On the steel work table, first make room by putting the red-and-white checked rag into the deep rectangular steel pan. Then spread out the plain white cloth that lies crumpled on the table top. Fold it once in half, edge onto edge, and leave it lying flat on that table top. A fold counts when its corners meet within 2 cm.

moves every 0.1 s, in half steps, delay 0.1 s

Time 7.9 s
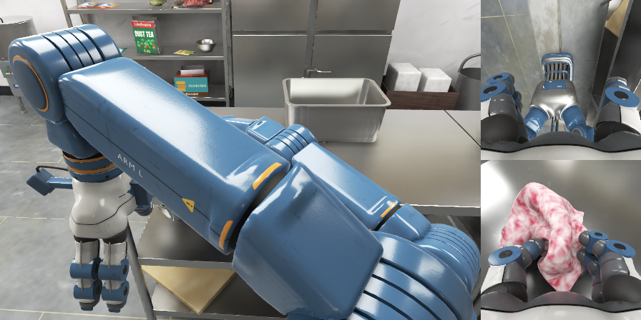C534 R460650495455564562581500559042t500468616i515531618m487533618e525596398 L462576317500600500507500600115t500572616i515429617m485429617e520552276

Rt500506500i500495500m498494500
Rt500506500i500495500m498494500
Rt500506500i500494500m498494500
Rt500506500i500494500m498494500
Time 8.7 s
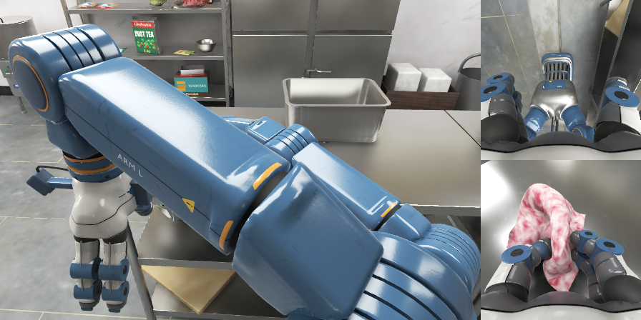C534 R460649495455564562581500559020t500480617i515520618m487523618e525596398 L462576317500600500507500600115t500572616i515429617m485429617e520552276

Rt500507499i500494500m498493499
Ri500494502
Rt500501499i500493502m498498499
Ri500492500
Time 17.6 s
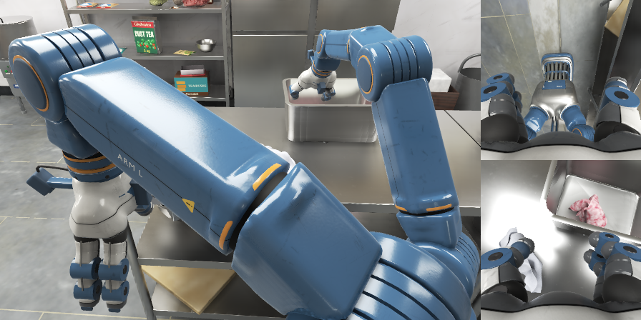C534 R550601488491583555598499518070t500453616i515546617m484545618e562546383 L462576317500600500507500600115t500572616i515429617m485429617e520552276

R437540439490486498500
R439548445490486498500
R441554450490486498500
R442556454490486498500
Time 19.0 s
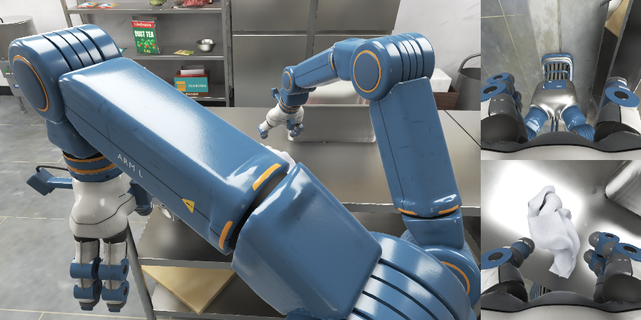C534 R526621467484590541593500536070t500453616i515546617m484545618e558542377 L462576317500600500507500600115t500572616i515429617m485429617e520552276

R486528550495540497500 L513532535510554512500t500488500i500512500m500512500
R483534564495550497500 L516540544511568516500t500489500i500511500m500511500
R480536569495556495500 L517544548513574517500t500489499i500511499m500510499
R481538568495556495500 L519542549515574517500t500489500i500511500m500511500
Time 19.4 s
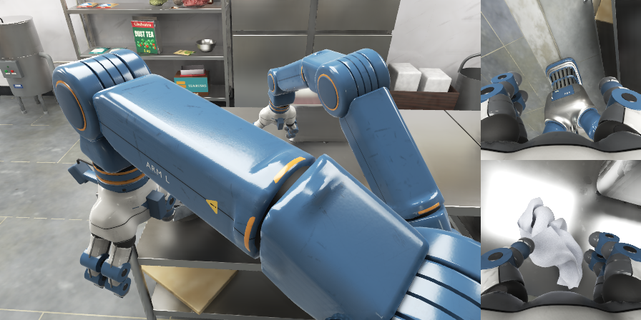C534 R523627477498592540600499508070t500453616i515546617m484545618e543554384 L464583324492599508546496589098t500561616i515441618m485441618e526545271

R485536556496546497500 L516538542513566517500t500489500i500511500m500511500
R490530543496538497500 L515532536509556514500t500488500i500512500m500512500
R495528536496534497500 L517530536510554512500t500489500i500511500m500511500
R499544526498526500500 L520540543513562515500t500489500i500512500m500512500
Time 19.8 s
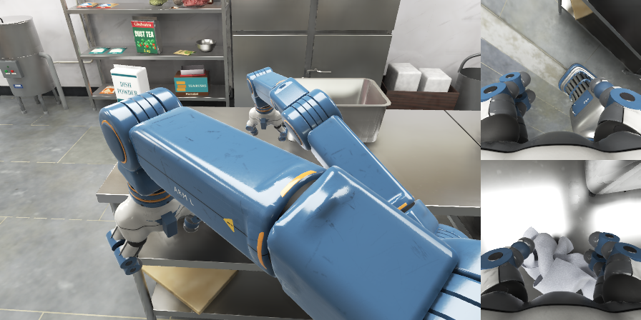C534 R519635490515593533596495471070t500453616i515546617m484545618e534579398 L468592334488597522584498554074t500549616i515453618m485453618e527543266

R505558517500518500500 L524550554517570520500t500488500i500512500m500512500
R509558508502514500500 L529554559522572525500t500495500i500503500m500504500
R507552497502510500500 L534558564526570525500t500492498i500506499m500506499
R496532477 L538562565527568528500t500497500i500503500m500503500
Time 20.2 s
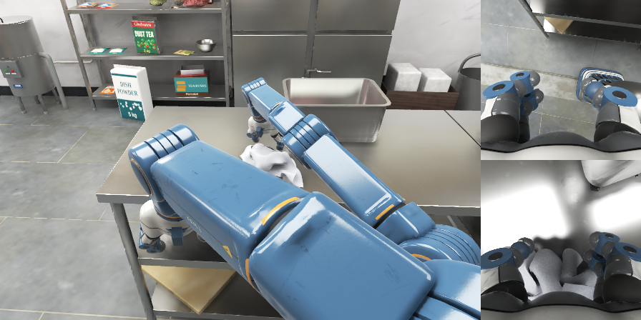C534 R520647494521593529589494455070t500453616i515546617m484545618e536595405 L473603346490591539599508506051t500537616i515464618m485464618e525544263

R487512461 L538564567527568528500t500496499i500504499m500504499
R485506452500496500500 L538562567528568526500t500488496i500510497m500510497
R483504452 L537564569528566526500t500498500i500501500m500501500
R481504449498496500500 L537562571528566526500t500492498i500507499m500507499
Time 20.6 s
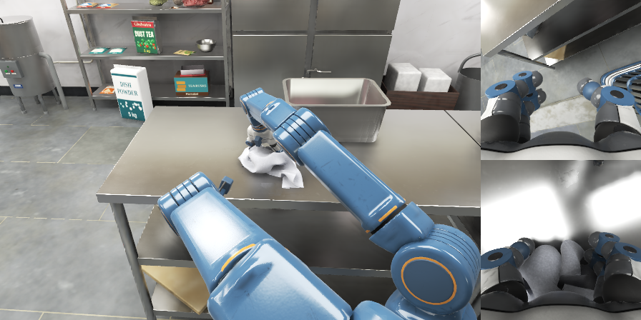C534 R519650487521593530589495455070t500453616i515546617m487545618e529586398 L482617360499580560586532460041t500532615i515469617m485469617e515551261

R483504452498496500500m497500500 L541562569528566526500t500504502i500499501m500499501
R483506452498496500500 L543562570534560525500i500499501m500499501
R483506452498496500500m496501499 L543560570540556524500
R485504454498496500500 L546558568544552523500e441652519
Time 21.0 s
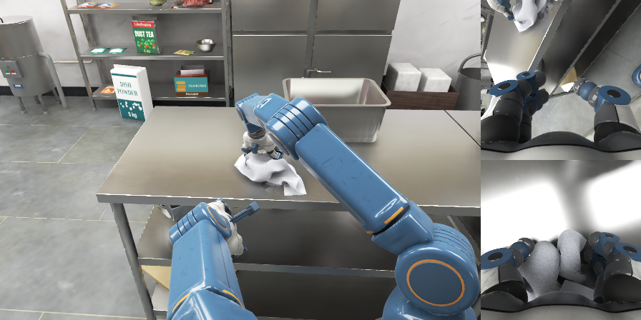C534 R515650476520593531590495457070t500453616i515546617m487545617e525576389 L491630376517566573550558436036t500530615i515471617m485471617e500571265

R487504461498496500500m496501500 L548558569547548519500e457670524
R492504478 L550556569547546519500
R498504491 L550556569549546520500
L550554569548544518500
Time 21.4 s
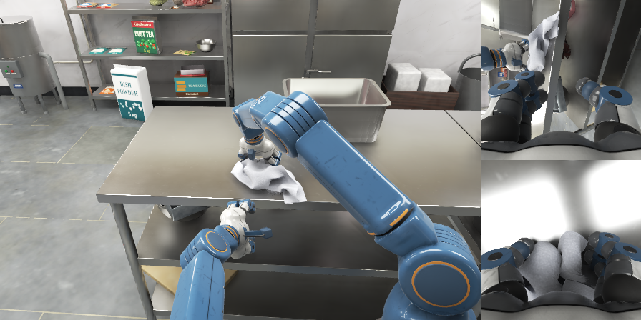C534 R512650469519593531591495459071t500453616i515546617m485546617e523571383 L501643391538544582514585448040t500532616i515470617m485470617e491606271

Rm497500500 L545552562544542517500
Rm497500501 L537544548534534515500
Rt500501501 L528532534524522511500e547532562
L515514517513510505500
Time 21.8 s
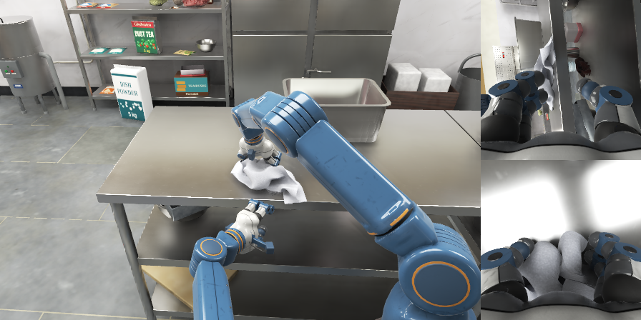C534 R512650469519593531591495459071t500453616i515546617m485546617e523571383 L511653404559524577490597477040t500532616i515470617m485470617e501633289

hold
Rm497500500
hold
R500506498
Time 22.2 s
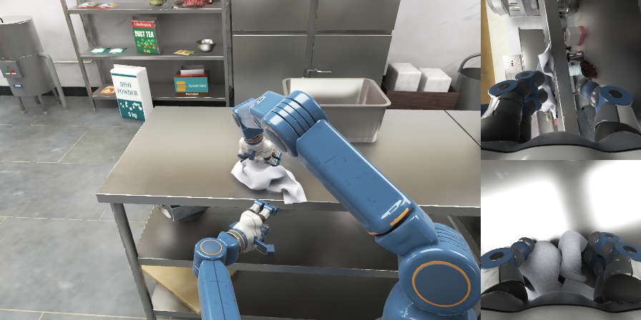C534 R512650469519593531591495459070t500453616i515546617m485546618e523571383 L513655406562521576487598484040t500532616i515470617m485470617e504634293

R498506487
R496504477t500501499m497499500
R495504473
R496500477
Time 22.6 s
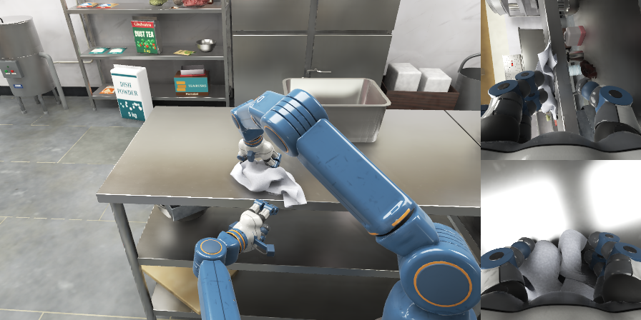C534 R512650466519593531591495459070t500453616i515546617m485545617e522570382 L513655406562521576487598484040t500532616i515470617m485470617e504634293

R502482492
R506460509500498500500t500499500m498500501
R507432514495492503500m501500500
R509418506491484506500t500503500i500497500m502497500
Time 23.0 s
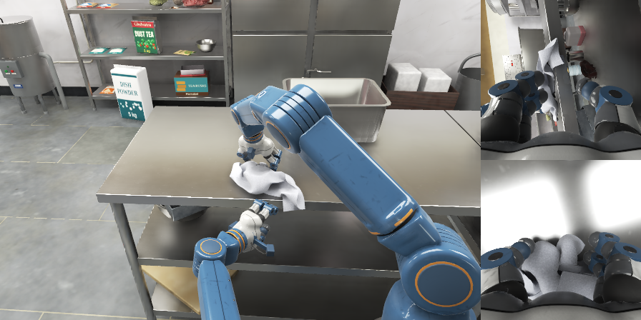C534 R512644465519593530592494460069t500454616i515546617m482545618e523567380 L513655406562521576487598483040t500532616i515470617m485470617e504634293

R514424489488476508500t500503500i500498500m502498500
R522442472486472507500t500511499i500491500m502492499
R528458463486472507500t500503500i500496500m501497500
R530468459486474507500t500508499i500493499m501493499
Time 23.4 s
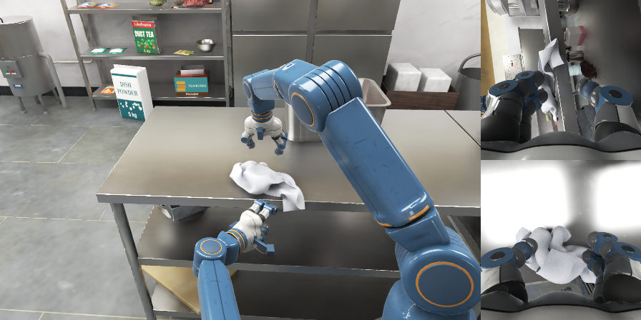C534 R516629461508597524598497478060t500459615i515541617m484541617e534556379 L513655406562521576487598483040t500532616i515470617m485470617e504634293

R525478466489480506500t500498500i501500500m500501500
R517484477493486505500m500501500
R508492489495492503500t500496501
R503498496i500501500
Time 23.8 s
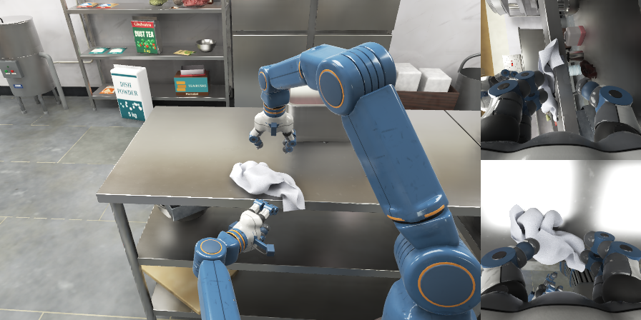C534 R521625455501598518600500492058t500459615i515540617m485540617e545547376 L513655406562521576487598483040t500532616i515470617m485470617e504634293

hold
hold
L515504509502500500500
L529508520e509498514
L536512525502500498500e513492519
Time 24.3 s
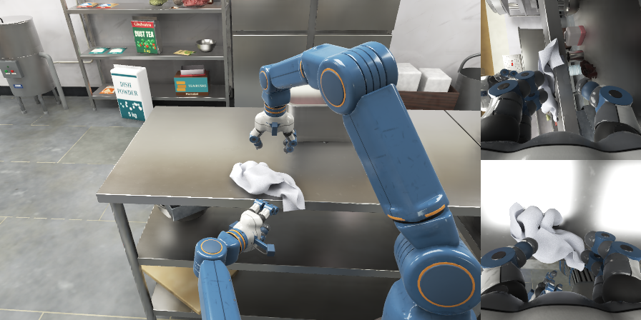C534 R521625455501599517600500493060t500458616i515540617m485540617e545547377 L514656407562520576487598484040t500532616i515470617m485470617e505634293

L534512525502498498500e513496519
L536510523502498498500e515500519
L534510523502498498500e515498519
L528508524e518500522
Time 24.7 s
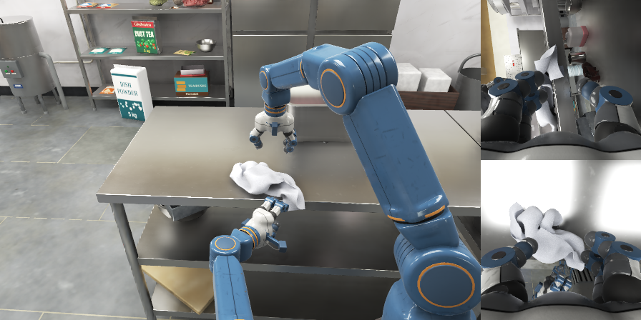C534 R521625455501599517600500493060t500458616i515540617m485540617e545547377 L521658413561518577489598486040t500532616i515470617m485470617e508633298

L520504520e517498520
L518502520e518496522
L517502520e520496524
L517502520e520496522
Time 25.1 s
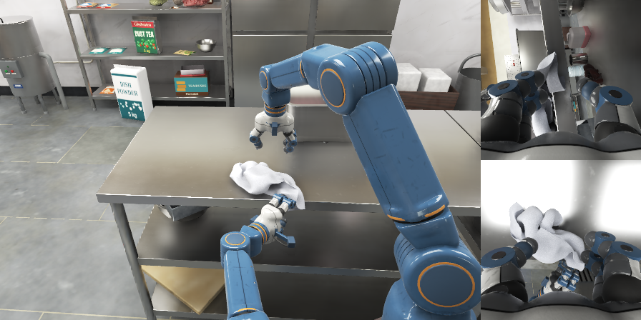C534 R521625455501599517600500493060t500458616i515540617m485540617e545547377 L527660418561518577489598486040t500532616i515470617m485470617e512633303

L515500517t500497500i500502500m500502500
L510494510t500496499i500503499m500503499
L504488503t500498500i500502500m500502500
L500488500t500499500
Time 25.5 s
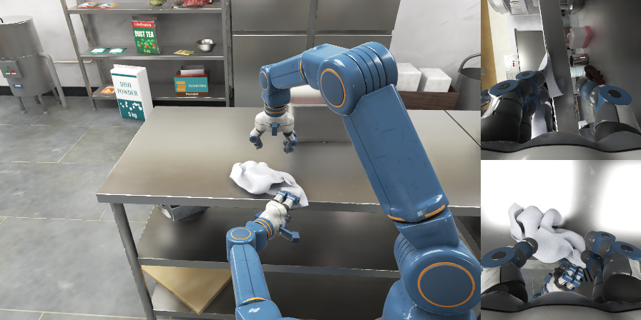C534 R521625455501599517600500493060t500458616i515540617m485540617e545547377 L530659421561518577489598486037t500530616i515471617m485471617e515632306

L498490500t500493497i500506498m500505498
L500490500t500498500i500502500m500502500
L500490498t500496500i500504500m500504500
L498490498i500503501
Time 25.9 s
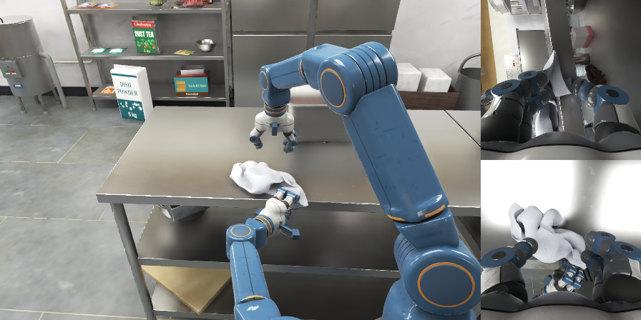C534 R521625455501599517600500493060t500458616i515540617m485540617e545547377 L529657421561518577489598486029t500526615i515475616m485474616e514630306

L498490500t500495501i500506501m500506501
L500490500i500504500m500504500
L500490498t500494500i500505500m500506500
L500490498t500495500i500506500m500505500
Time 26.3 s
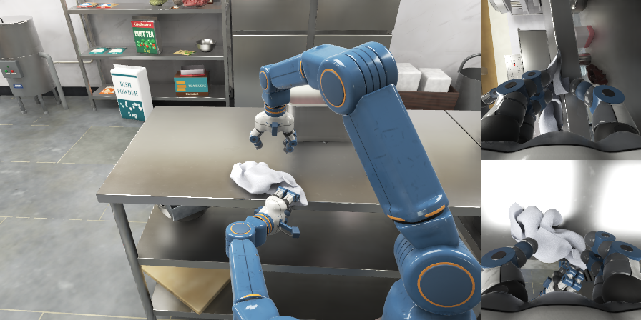C534 R521625455501599517600500493060t500458616i515540617m485540617e545547377 L529655421561518577489598486022t500523616i515478618m485478618e513629305

L500492500t500495500m500505500
L498498500t500495500i500506500m500505500
L498502498t500495500i500507502m500506500
Lt500495500i500507502m500507502
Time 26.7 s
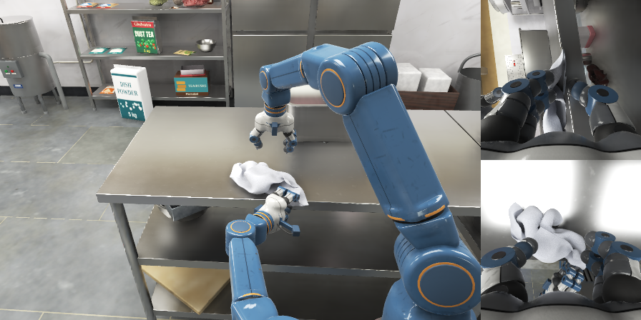C534 R521625455501599517600500493060t500458616i515540617m485540617e545547377 L529654421561518577489598486012t500517616i515483618m485483618e513628305

Lt500495500i500509500m500507502
L502500500t500495500m500508500
Lt500495500
Lt500494500i500505498m500506498
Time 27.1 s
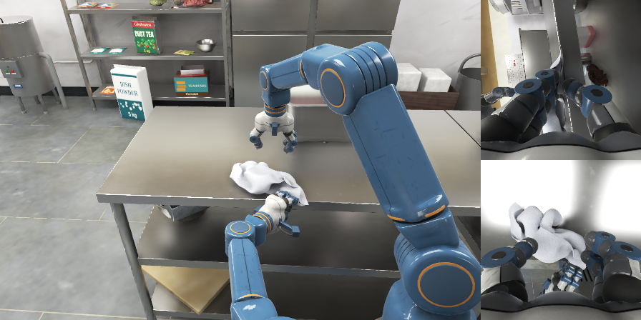C534 R521625455501599517600500493060t500458616i515540617m485540617e545547377 L529654421561518577489598486001t500513616i515490620m485488621e513629305

L500500500t500499499
hold
Li500502499m500507497
hold
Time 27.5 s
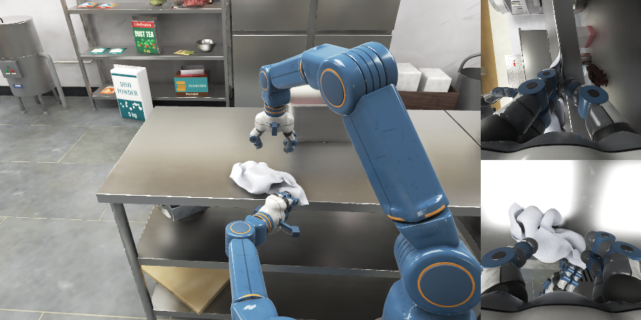C534 R521625455501599517600500493060t500458616i515540617m485540617e545547377 L529654421561518577489598486001t500513618i515490620m485489621e513629305

Lt500494497i500502499m500503499
Lt500485491i500511495m500511495
Lt500478483i500518489m500519488
Lt500475479i500521486m500523485
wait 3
L500482498
L498464498
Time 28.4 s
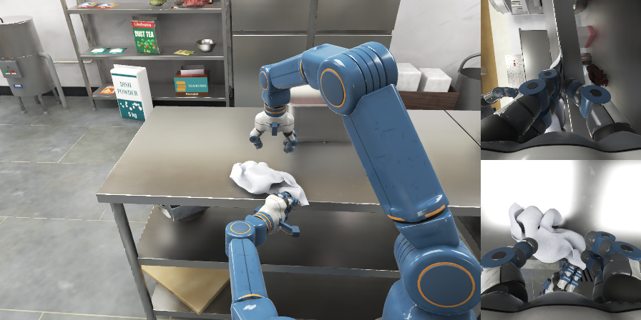C534 R521625455501599517600500493060t500458616i515540617m485540617e545547377 L529654421561518577489598486000t500513617i515492620m485490620e513629305

L496456499500498500500
L495454503500494500500
L495454507498488500500
L492454511498482502500
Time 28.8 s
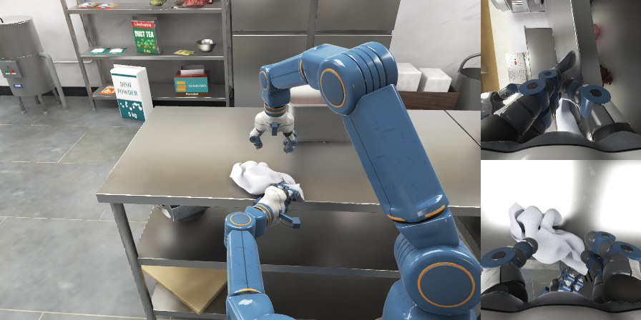C534 R521625455501599517600500493060t500458616i515540617m485540617e545547377 L528645421559518579489598486000t500513617i515492620m485490620e509623303

L490454510498480502500
L490456510498480502500
L492460511498480502500
L494466511500484502500
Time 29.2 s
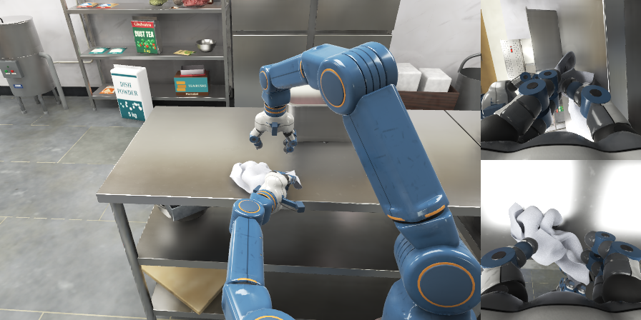C534 R521625455501599517600500493060t500458616i515540617m485540617e545547377 L526635423547520586491598482000t500513617i515492620m485490620e506615300

L497480505500492502500
L500494502
hold
hold
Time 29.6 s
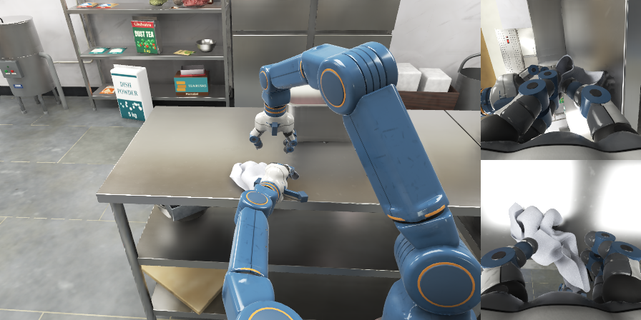C534 R521625455501599517600500493060t500458616i515540617m485540617e545547377 L525631425540521589491598481000t500513617i515492620m485490620e506610300

hold
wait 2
R511496504504490503500 L493478505502492498500
R523492509505476505500 L488458510502484498500
R535488511507464507500 L485446513502482498500
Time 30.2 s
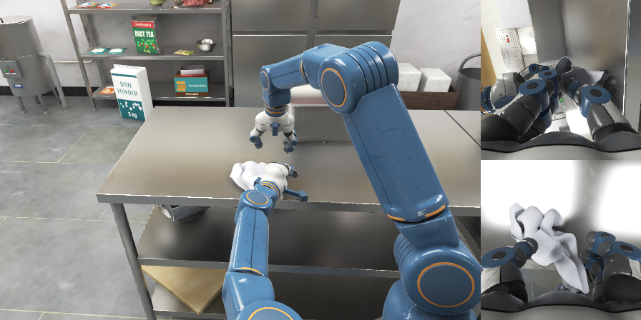C534 R521625455500598518600501496060t500458616i515540617m485540617e547546376 L524629425538520590492598482000t500513617i515492620m485490620e505609299

R542488514509456508500 L483444515504480499500
R546488517511454508500 L481444515504480499500
R546486517510452510500 L483442513504480501500
R546484517510452510500 L485440513504480499500
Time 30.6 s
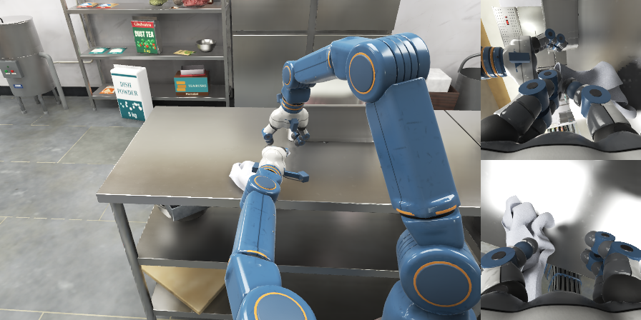C534 R530622459488597522596506527060t500458616i515540617m485540617e558542377 L520617428525517595496599483000t500513617i515492620m485490620e507600300

R546486517510452510500t500503500i500498500m500497500 L486440511504480499500
R540490512510452512500t500505500i500495500m500495500 L484436509506482499500
R538492503511452514500t500501500i500499500m500499500 L484428507506486499500
R536494495514456521500t500507498i500495499m500495499 L486424507506486501500
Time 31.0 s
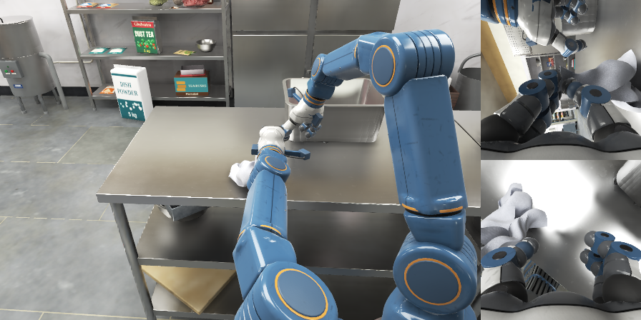C534 R540619462471593522579510561057t500459616i515539617m485539617e567541378 L517603431511513599499599487000t500513617i515492620m485490620e510589300

R533496490515458527500t500502500i500498500m500498500 L489420506508486502500
R529500485515460527500t500505499i500496500m500496500 L491422502508488500500
R528502483517460528500t500510498i500492499m500492499 L489422502506488499500
R526500483517460528500t500499500i500500501m500500501 L491420502506488501500
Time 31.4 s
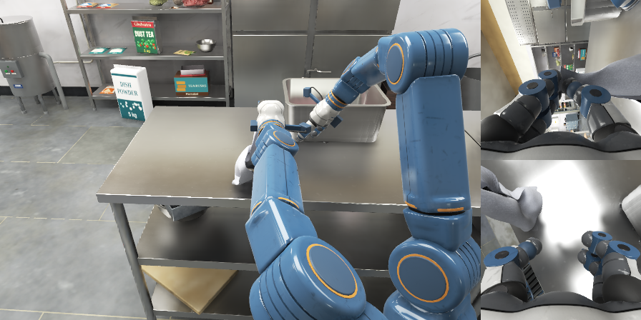C534 R547619460448583519553514584050t500463616i515536617m485536617e572541379 L514586432501508600500600492000t500513617i515492620m485490620e516578301

R528500483515460527500t500497501 L491420502506488501500
R528500483517460528500 L491422502506488501500
R528500483517460530500i500502500m500502500 L489422504508488500500
R526500483515460527500 L491420502508488500500
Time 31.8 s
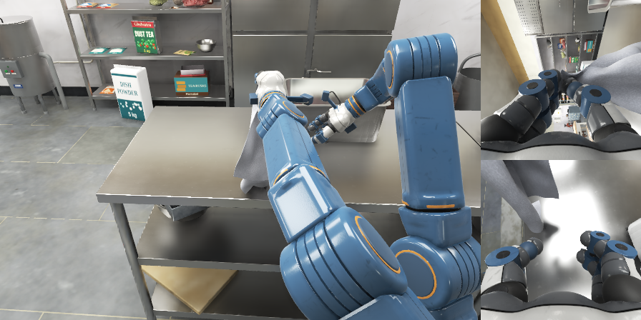C534 R553619456427568509522511597048t500464616i515535618m485535618e573546386 L512569433492503600500600497000t500513617i515492620m485490620e525568302

R523502484513464525500 L491424502506488501500
R519502487510472520500 L491432502506488501500
R514500493507480514500 L496448501504492501500
R507500495505488507500 L498470500504496501500
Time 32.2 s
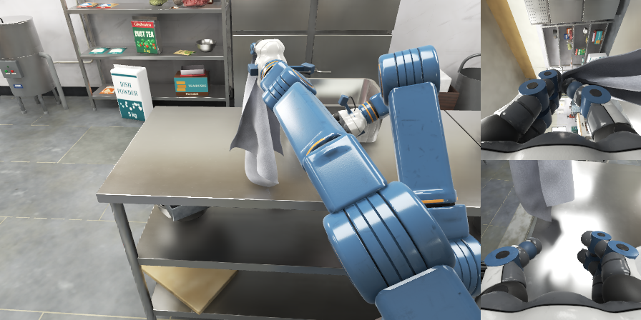C534 R558619453415553495495502600050t500463616i515535617m485535617e575554395 L510552433483498599499600502000t500513617i515492620m485490620e535562305

L498490498502498500500
hold
L500500500
hold
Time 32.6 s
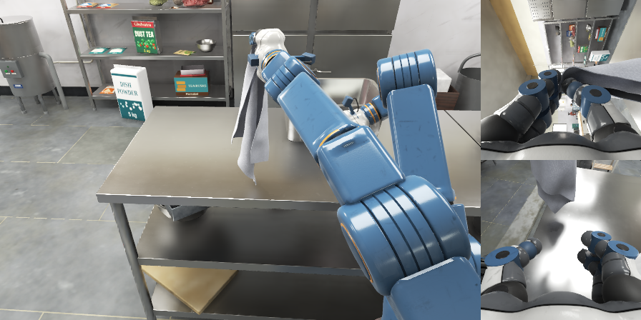C534 R559619452414550491490500599050t500463616i515535617m485535617e576555396 L509548433481496598499600504000t500513617i515492620m485490620e538562306

hold
hold
hold
hold
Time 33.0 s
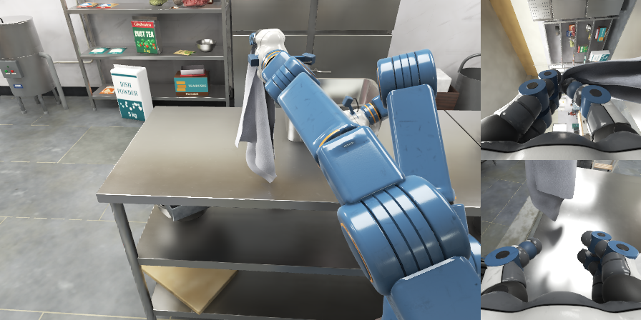C534 R559619453414550491490500599050t500463616i515535617m485535617e576555396 L510549433481496598499600504000t500513617i515492620m485490620e538562306

hold
hold
hold
hold
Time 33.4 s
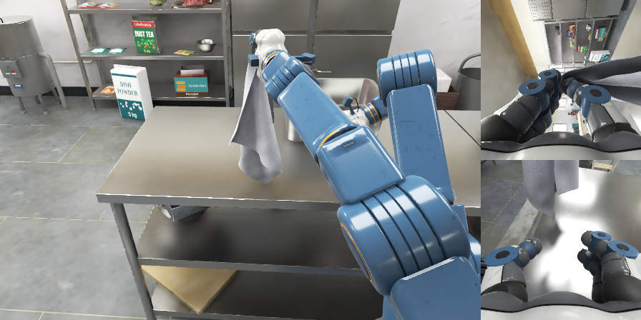C534 R559619453414550491490500599050t500463616i515535617m485535617e576555396 L510549433481496598499600503000t500513617i515492620m485490620e538562306

hold
hold
hold
hold
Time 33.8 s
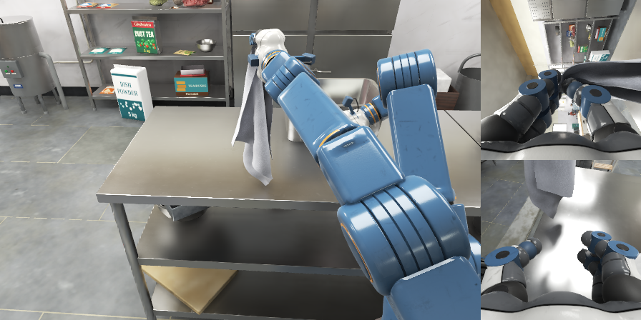C534 R559619453414550491490500599050t500463616i515535617m485535617e576555396 L510549433481496598499600503000t500513617i515492620m485490620e538562306

hold
hold
hold
hold
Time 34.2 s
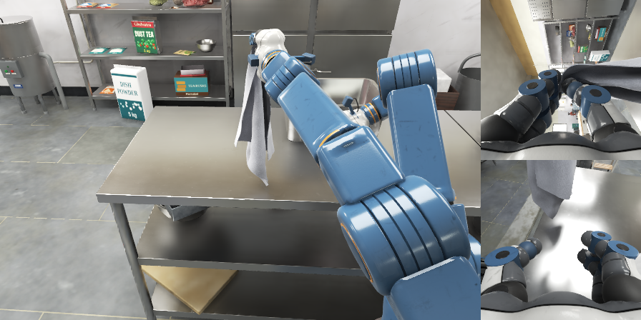C534 R559619453414550491490500599050t500463616i515535617m485535617e576555396 L510549433481496598499600503000t500513617i515492620m485490620e538562306

hold
hold
hold
hold
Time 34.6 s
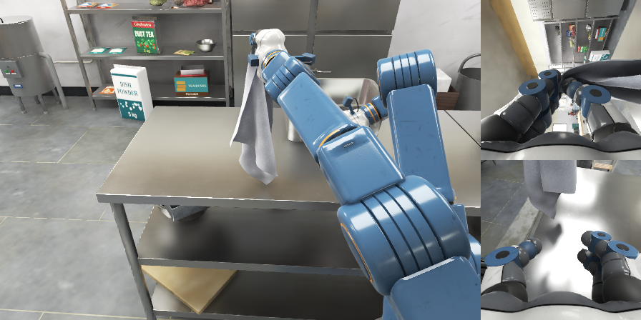C534 R559619453414550491490500599050t500463616i515535617m485535617e576555396 L510549433481496598499600503000t500513617i515492620m485490620e538562306

hold
hold
hold
hold
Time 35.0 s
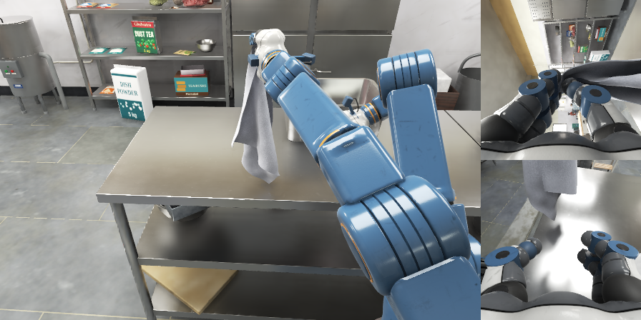C534 R559619453414550491490500599050t500463616i515535617m485535617e576555396 L510549433481496598499600503000t500513617i515492620m485490620e538562306

hold
hold
hold
hold
